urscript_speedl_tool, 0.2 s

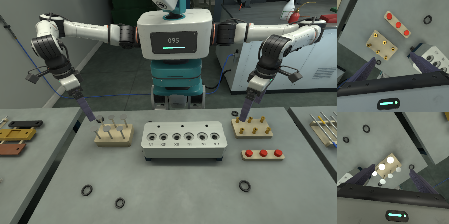R -374 438 477, 0 100 0, -64 0 77, 128. L 307 483 476, 0 100 0, -69 0 -72, 128. Base. Camera 664, -5 71 71, 100 7 0

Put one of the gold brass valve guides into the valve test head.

speedl(in_tool([0.000, 0.000, 0.000, 0.00, 0.00, 0.00]), a=5) # right
rq_move(0) # right
speedl(in_tool([0.006, 0.005, 0.186, 0.00, 0.00, 0.00]), a=5) # left
rq_move(80) # left
set_base([0.000, 0.000, 0.00])
